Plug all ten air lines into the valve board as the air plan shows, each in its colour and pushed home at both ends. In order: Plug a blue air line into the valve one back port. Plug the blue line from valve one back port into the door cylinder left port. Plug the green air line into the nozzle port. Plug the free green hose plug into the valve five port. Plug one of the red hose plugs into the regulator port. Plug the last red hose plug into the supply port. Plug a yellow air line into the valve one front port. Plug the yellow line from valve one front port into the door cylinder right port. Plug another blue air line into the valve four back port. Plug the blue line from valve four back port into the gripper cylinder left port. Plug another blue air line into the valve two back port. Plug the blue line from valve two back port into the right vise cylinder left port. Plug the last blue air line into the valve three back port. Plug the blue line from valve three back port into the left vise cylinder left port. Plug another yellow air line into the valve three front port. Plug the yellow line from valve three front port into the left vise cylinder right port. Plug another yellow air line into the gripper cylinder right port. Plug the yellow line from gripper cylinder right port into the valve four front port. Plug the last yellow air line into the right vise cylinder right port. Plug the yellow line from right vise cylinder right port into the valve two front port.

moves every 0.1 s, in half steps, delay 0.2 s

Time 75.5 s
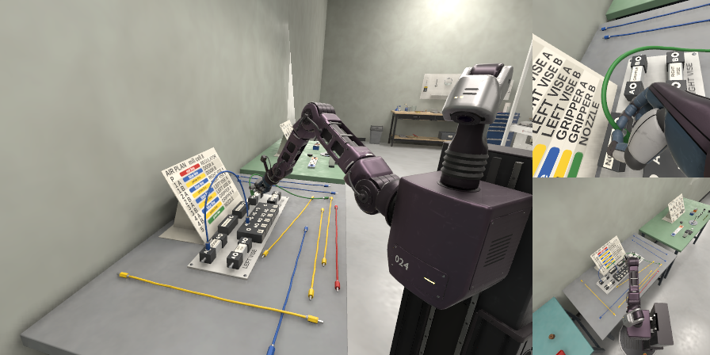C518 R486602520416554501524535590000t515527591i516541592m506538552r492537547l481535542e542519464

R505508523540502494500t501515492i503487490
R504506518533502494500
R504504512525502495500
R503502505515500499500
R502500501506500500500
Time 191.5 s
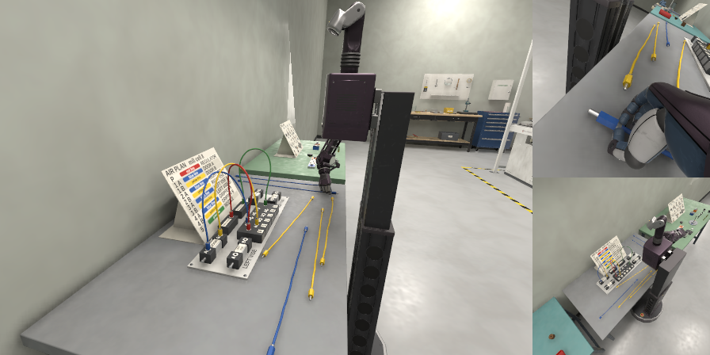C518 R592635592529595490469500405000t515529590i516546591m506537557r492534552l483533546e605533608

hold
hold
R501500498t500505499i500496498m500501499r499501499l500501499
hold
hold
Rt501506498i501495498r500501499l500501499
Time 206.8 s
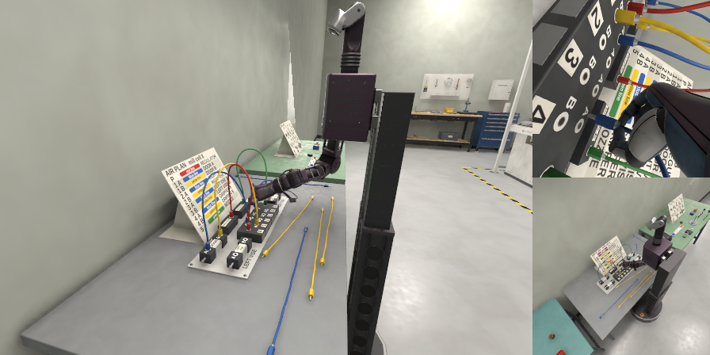C518 R490612515441556559429500429000t514531590i516545592m506538553r492537547l481535543e577580554

hold
hold
hold
hold
R502512501
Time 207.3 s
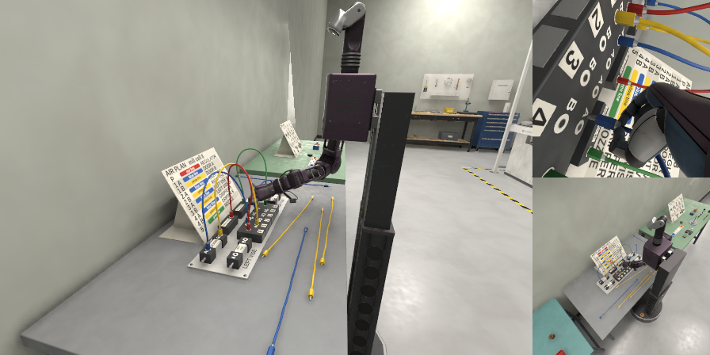C518 R490612514441555559429499429000t514531590i516545592m506538553r492537547l481535543e577580554

R502506501
R503500503
R504494506
R509492511
R513492513499502497500t504522484i505479483
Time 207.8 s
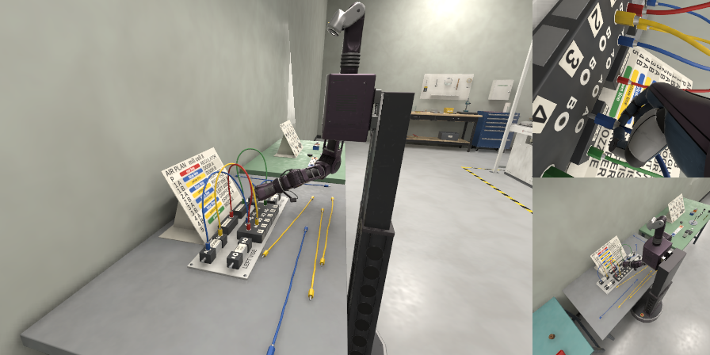C518 R490612515441556559429500429000t514531590i516545592m506538553r492537547l481535543e577580554

R513496513t503518488i504482487m500500499r500500499l500500499
R508498509t502514492i503486491
R503500505t502512494i503488493
hold
Rt502513493m500500501
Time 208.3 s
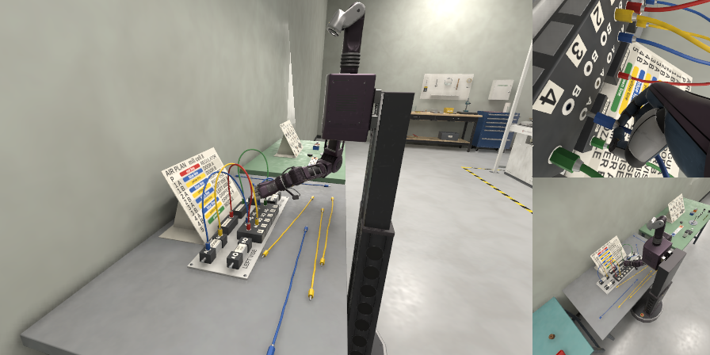C518 R493611518443557559429501430000t514531591i516545592m506538552r492537546l481535542e579579557

hold
hold
R497504501
R495506503
R495510503
R496510501
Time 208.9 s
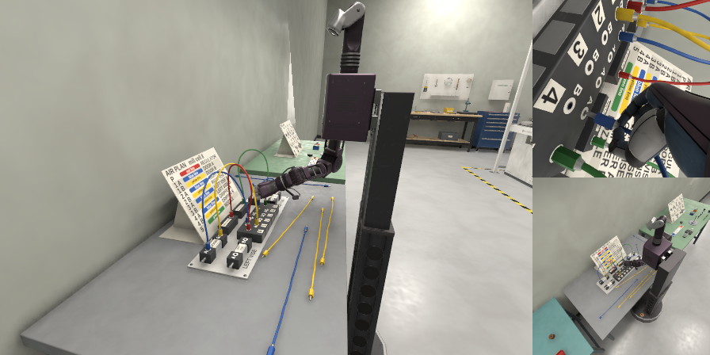C518 R493611518443557559429501430000t514530591i516545592m506538553r492537546l481535542e580579557

R499510497
hold
R503504497
R504502495t502515491i503485490r500500501l501500501e497500503
R504502493502498501500t503518489i504483488
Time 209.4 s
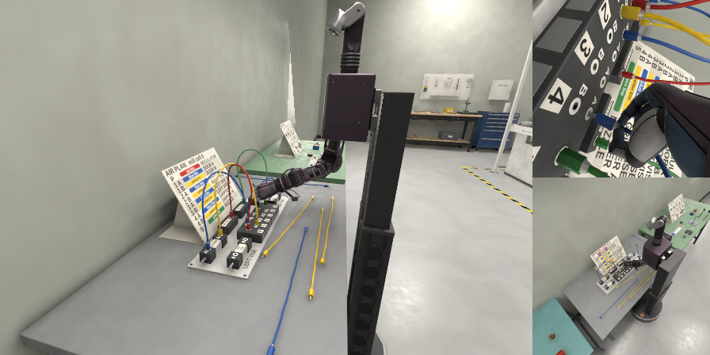C518 R492613518443557559429500430000t514530591i516545592m506538553r492537546l481535542e579579557

R503504492501498503500t503520487i504482486
R502506494t504522485i505480483
R501508496t504523483i505478481
R501508496t505524482i506477480
hold
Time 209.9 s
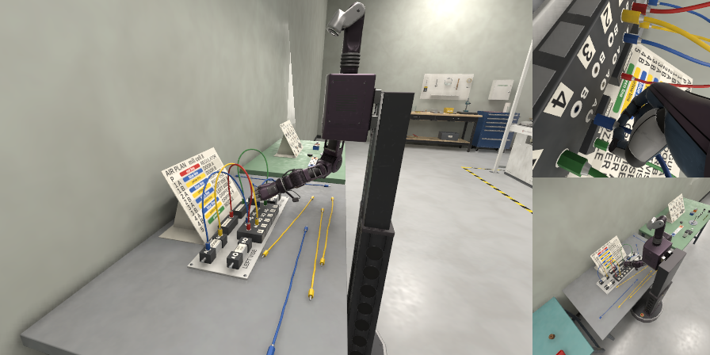C518 R493613518441556559429500429000t514531591i516545592m506538553r492537547l482535543e579579557

hold
hold
R504508501t505525481i506477479
R506512502t505526479i506476477
R504516501
R503518499
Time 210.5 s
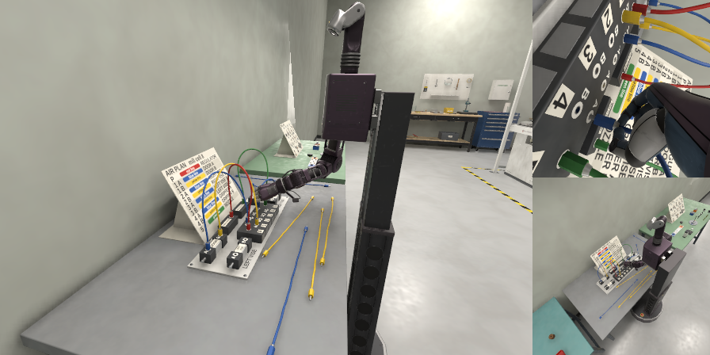C518 R493613517441556559429500429000t514531591i516545592m506538553r492537547l482535543e579579557

R503520499
R503524499
hold
hold
hold
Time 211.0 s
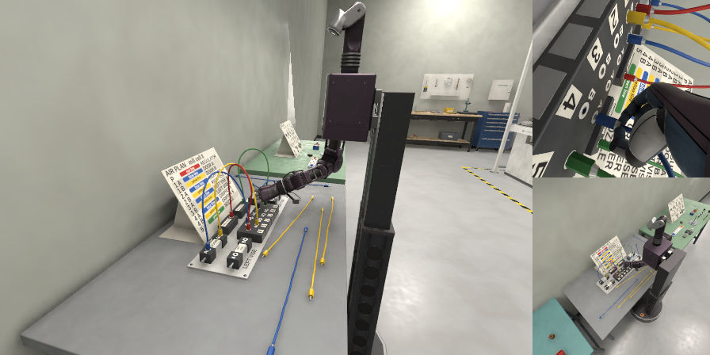C518 R493615518441555559429499429000t514532590i516546592m506538553r492537547l482535543e580579557

hold
R504508499t505525480i506475478
R504504499t504519487i505481486m500499502r500499501l500500501
R503500499t501504496i501496496m500500505r500499503l500499502
R503498499t500493501i499507500m499499508r500498504l501498506
Rt500491502i499509500r500498506l500499504
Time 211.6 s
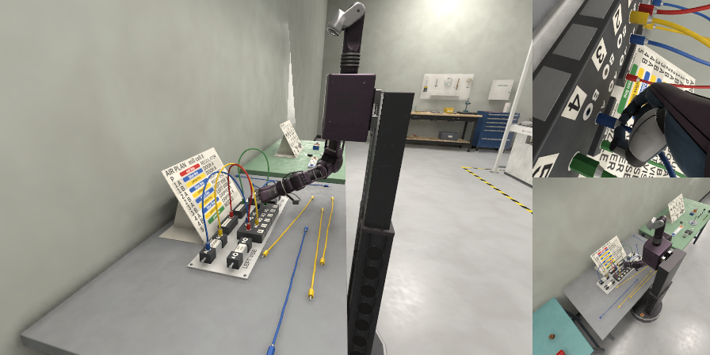C518 R493616518441556558429499429000t514532590i516546592m506538553r492536547l482535543e580579557

R503498497t500490502i499509500m500499504r500499505
R506492494t500496500i499505500m500500502r500500504l500500501
R510484489i500501500m500500502r500500502l500500501
R516466482t500501499i500499500m500500501
R523448480l500500501
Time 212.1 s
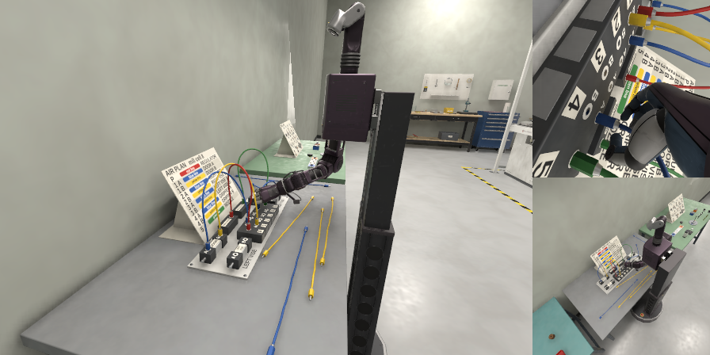C518 R494615518441556559429500429011t514523591i514556591m505537561r492534555l482534548e581579557

R525428483l501499501
R523420489l501499501
R517432493e503500499
R512452496e498500499
R503476497
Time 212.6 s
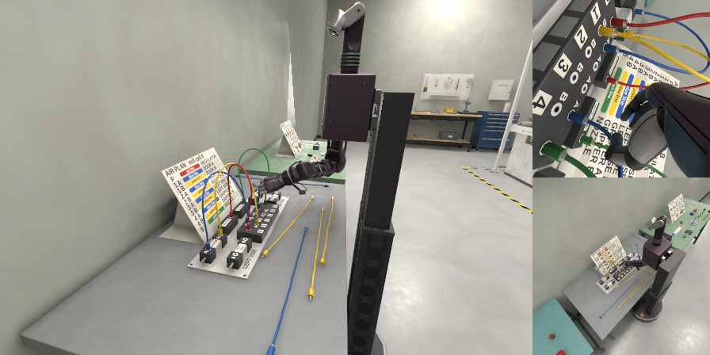C518 R499601514441556558429500429010t514524590i514556591m505537562r492534555l482533550e584580556

R501490498
hold
hold
hold
R496500499
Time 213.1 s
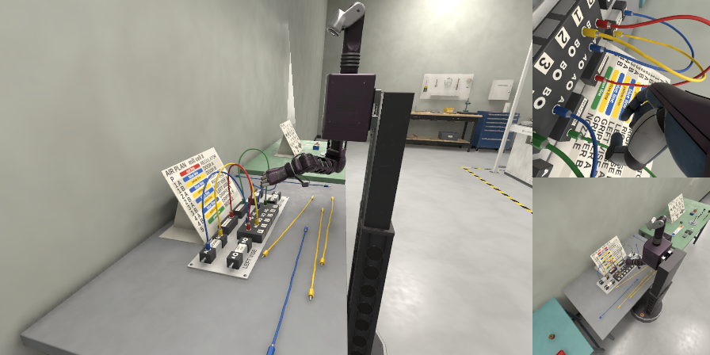C518 R501595514441556559429500429010t514524590i514556591m505537562r492534556l482533550e583580556

R492496499496502505500
R484486503489504513500
R477474505482504523500
R470460507475504532500
R464450507468502540500
R462438506462498546500
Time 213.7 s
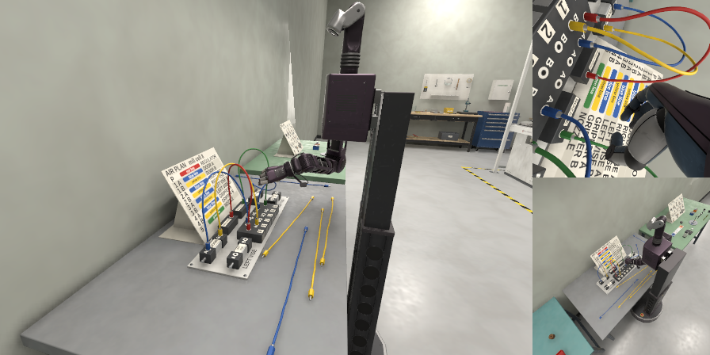C518 R498592514438555556428490431010t514524590i514556591m505537562r492534556l482533550e584579557

R466428501457488549500
R472424495457478549500
R482424490457468547500
R494432481460458539500
R507444471465446529500e510488533
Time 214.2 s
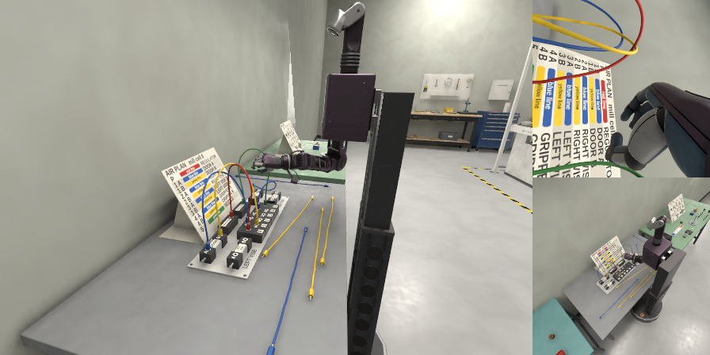C518 R490576515417544536444444439010t514524590i514555591m505537562r492534556l482533550e586578562

R518464466474440515500e511488531
R528486465483438501500e511486531
R533510471492442485500e509486530
R536530480501446473500e509486530
R535544490506454464500e507486530
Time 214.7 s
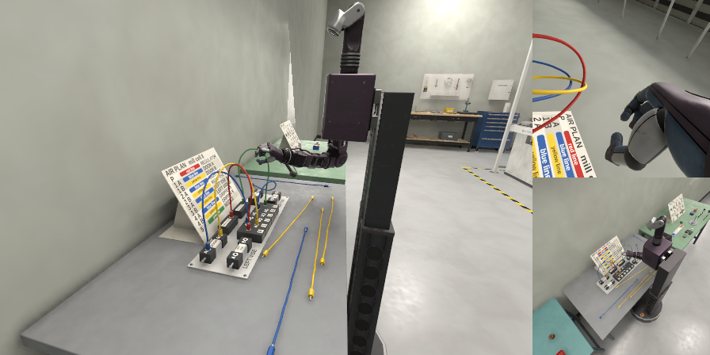C518 R492564507405530487483420443010t514524590i514555591m505537562r492534556l482533550e588575569

R532558504512464456500e506486525
R529560514514476452500e505486525
R524558523516486453500e506488521
R518552527514494458500e505490516
R515542526511498466500e504492512
